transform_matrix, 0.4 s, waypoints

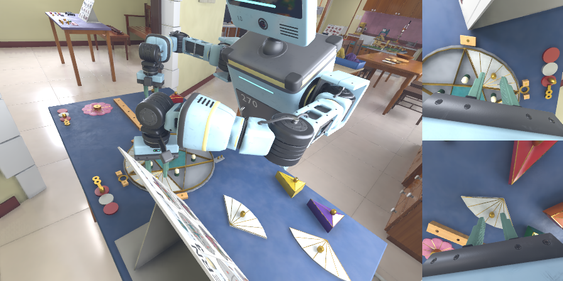R 406 -397 48, 0 0 -100, -71 71 0, 34. L 612 54 46, 0 0 -100, 91 -42 0, 34. Base. Camera 811 449 495, -58 -57 -58, -76 63 14
right matrix: -0.708 -0.706 0.000 0.406 -0.706 0.708 0.003 -0.397 -0.002 0.002 -1.000 0.048; gripper: 0.034
left matrix: 0.425 0.905 -0.001 0.612 0.905 -0.425 0.001 0.054 0.001 -0.001 -1.000 0.046; gripper: 0.034
base: 0.000 0.000 0.000

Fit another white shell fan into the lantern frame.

right matrix: -0.708 -0.706 0.000 0.405 -0.706 0.708 0.002 -0.397 -0.002 0.001 -1.000 0.048
left matrix: 0.126 0.992 0.003 0.576 0.992 -0.126 0.001 0.114 0.002 0.003 -1.000 0.086
